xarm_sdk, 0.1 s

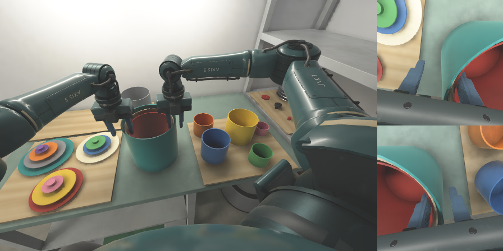R 473 -250 150, 1 1 -100, -43 -90 -1, 31. L 555 -79 144, 0 0 -100, -43 -90 0, 51. Base. Head -35 42. Camera 98 -48 526, 61 -43 -67, -57 -82 0
right.set_servo_cartesian([473.2, -250.2, 150.1, -179.3, -0.2, -25.5])
right.set_gripper_position(238)
left.set_servo_cartesian([554.8, -78.6, 143.8, 179.8, 0.0, -25.7])
left.set_gripper_position(398)
base.move(0.0, 0.0, 0.0)
head.move(-34.9, 42.0)

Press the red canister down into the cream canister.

right.set_servo_cartesian([474.6, -249.8, 149.1, -180.0, -0.1, -25.9])
right.set_gripper_position(230)
left.set_servo_cartesian([554.8, -78.6, 143.8, 180.2, 0.0, -25.5])
left.set_gripper_position(390)
base.move(0.1, 0.1, 0.0)
